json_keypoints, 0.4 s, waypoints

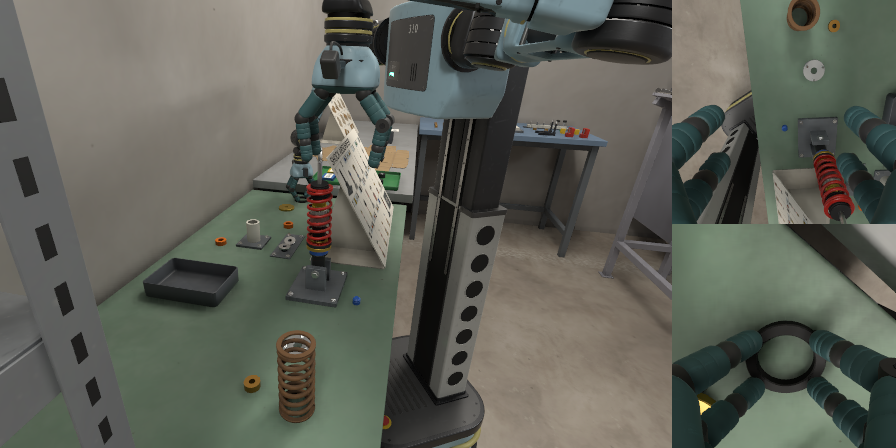R 240 -518 19, 0 0 -100, -99 -13 0, 30, tips 19 -21 129, 19 24 130, -19 24 130, -19 -22 130. L 378 340 393, 0 0 -100, 84 -55 0, 77, tips 19 47 131, 19 -47 131, -19 -47 131, -19 47 131. Base. Camera 550 828 511, -29 -87 -40, -95 31 3
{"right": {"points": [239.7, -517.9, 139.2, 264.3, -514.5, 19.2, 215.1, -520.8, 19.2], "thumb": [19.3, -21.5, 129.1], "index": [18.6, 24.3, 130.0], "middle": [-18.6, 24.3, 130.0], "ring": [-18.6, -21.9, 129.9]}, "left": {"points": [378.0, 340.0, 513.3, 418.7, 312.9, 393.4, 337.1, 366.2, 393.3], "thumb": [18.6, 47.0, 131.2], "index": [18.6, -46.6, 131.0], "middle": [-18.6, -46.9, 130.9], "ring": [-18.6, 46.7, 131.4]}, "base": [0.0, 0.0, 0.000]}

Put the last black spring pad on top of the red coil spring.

{"right": {"points": [240.1, -518.7, 154.7, 257.3, -516.2, 34.7, 223.1, -520.5, 34.7], "thumb": [18.3, -3.5, 122.2], "index": [18.6, -5.7, 117.0], "middle": [-18.6, -5.7, 117.0], "ring": [-18.6, 8.0, 115.9]}, "left": {"points": [378.6, 339.3, 513.5, 419.2, 312.2, 393.6, 337.7, 365.5, 393.4], "thumb": [18.6, 46.7, 131.1], "index": [18.6, -46.9, 131.0], "middle": [-18.6, -47.2, 130.9], "ring": [-18.6, 47.0, 131.4]}}
